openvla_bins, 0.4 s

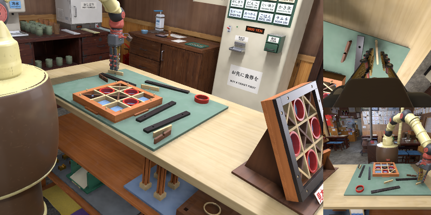R -257 -232 1510, -9 90 42, 35 -36 86, 22. Base. Camera 507, 8 -90 -42

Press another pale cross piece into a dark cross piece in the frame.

128 133 130 128 126 127 43 128 128 128
